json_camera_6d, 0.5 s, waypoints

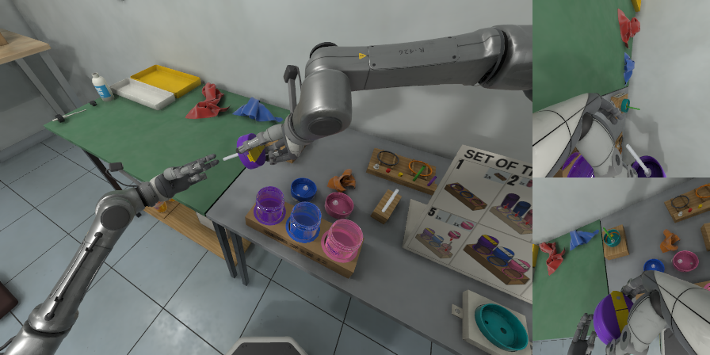R -29 -63 545, -85 25 47, 51 10 86, 77, tips 11 4 134, 26 97 136, 7 97 135, -11 46 60. L -160 -41 603, 91 -39 -16, -10 16 -98, 85, tips 10 0 133, 25 -102 136, 7 -101 136, -11 -44 71. Base. Camera 607, 0 -66 -75
{"right": {"position": [-0.029, -0.063, 0.545], "rotation": [-0.169, -0.962, 0.214, 0.507, 0.101, 0.856], "gripper": 0.077, "thumb": [0.011, 0.004, 0.134], "index": [0.026, 0.097, 0.136], "middle": [0.007, 0.097, 0.135], "ring": [-0.011, 0.046, 0.060]}, "left": {"position": [-0.160, -0.041, 0.603], "rotation": [-0.410, -0.906, -0.105, -0.101, 0.159, -0.982], "gripper": 0.085, "thumb": [0.010, 0.000, 0.133], "index": [0.025, -0.102, 0.136], "middle": [0.007, -0.101, 0.136], "ring": [-0.011, -0.044, 0.071]}, "base": [0.000, 0.000, 0.000]}

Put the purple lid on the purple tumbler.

{"right": {"position": [-0.019, -0.053, 0.538], "rotation": [-0.486, -0.859, 0.160, 0.552, -0.159, 0.819], "gripper": 0.062, "thumb": [0.010, 0.028, 0.133], "index": [0.025, 0.086, 0.136], "middle": [0.007, 0.085, 0.133], "ring": [-0.011, 0.046, 0.060]}, "left": {"position": [-0.142, -0.033, 0.597], "rotation": [-0.211, -0.920, -0.331, -0.095, 0.357, -0.929], "gripper": 0.086, "thumb": [0.011, 0.000, 0.133], "index": [0.025, -0.101, 0.136], "middle": [0.007, -0.101, 0.136], "ring": [-0.011, -0.044, 0.070]}, "base": [0.000, 0.000, 0.000]}
